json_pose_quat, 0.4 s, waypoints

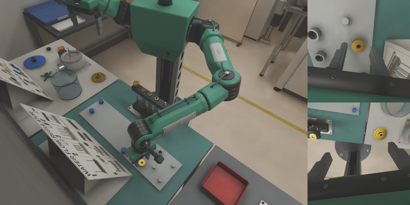R 471 -170 412, 0 0 -100, 0 -100 0, 110. L 739 205 47, 0 0 -100, 88 -48 0, 44. Camera 1052 388 826, -60 -26 -75, -42 91 2
{"right": {"position": [0.471, -0.170, 0.412], "rotation": [0.000, 1.000, 0.000, -0.001], "gripper": 0.110}, "left": {"position": [0.739, 0.205, 0.047], "rotation": [0.001, -0.859, -0.512, 0.002], "gripper": 0.044}}

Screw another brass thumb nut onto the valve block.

{"right": {"rotation": [0.001, 1.000, 0.000, -0.001]}, "left": {"position": [0.739, 0.205, 0.023], "rotation": [0.000, -0.859, -0.512, 0.001]}}
